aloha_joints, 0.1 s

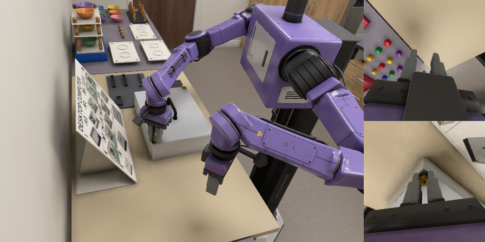R joints 73 -18 99 48 -76 -108 -142, 491 163 104, 0 0 -100, 88 -47 0, 16. L joints 133 110 49 130 -57 -124 32, 340 421 173, 0 0 -100, -57 -82 0, 30. Torso joints 785. Base. Camera 516 856 740, -12 -77 -62, -99 9 8
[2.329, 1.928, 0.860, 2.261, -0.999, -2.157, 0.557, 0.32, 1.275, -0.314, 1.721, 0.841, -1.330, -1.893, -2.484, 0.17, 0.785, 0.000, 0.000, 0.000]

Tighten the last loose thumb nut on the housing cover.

[2.329, 1.929, 0.857, 2.261, -1.004, -2.154, 0.554, 0.32, 1.293, -0.312, 1.685, 0.841, -1.304, -1.866, -1.874, 0.00, 0.786, 0.000, 0.000, 0.000]
